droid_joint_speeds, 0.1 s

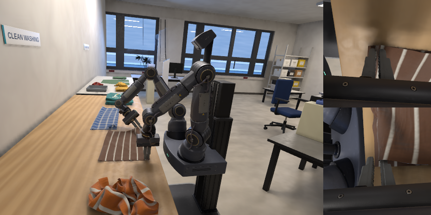R joints -2 36 -9 100 21 85 95, 345 -119 833, -58 57 -58, 71 0 -71, 10. L joints -47 12 -50 126 -8 45 -87, 335 217 817, 0 -9 -100, 100 0 0, 5. Torso joints 377. Base. Camera 457 1028 1318, -21 -94 -28, -98 20 7

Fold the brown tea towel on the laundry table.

[0.11, -0.09, -0.06, 0.09, -0.07, 0.05, -0.11, 0.82, -0.13, -0.20, -0.04, -0.02, -0.15, 0.17, 0.16, 0.78, 0.000, 0.000, 0.000, 0.00]
